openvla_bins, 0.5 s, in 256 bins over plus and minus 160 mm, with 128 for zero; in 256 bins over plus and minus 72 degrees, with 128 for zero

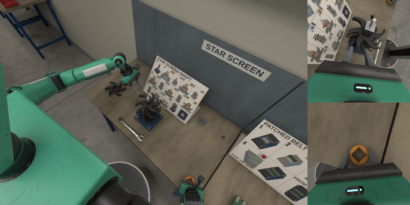R 200 444 836, 16 7 98, 94 30 -17, 56. L -88 -77 916, 47 73 49, -57 68 -46, 36. Base. Camera 956, 2 -55 -83

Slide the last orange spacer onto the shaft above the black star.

117 87 105 128 126 124 92 94 119 157 129 120 117 77 128 128 128
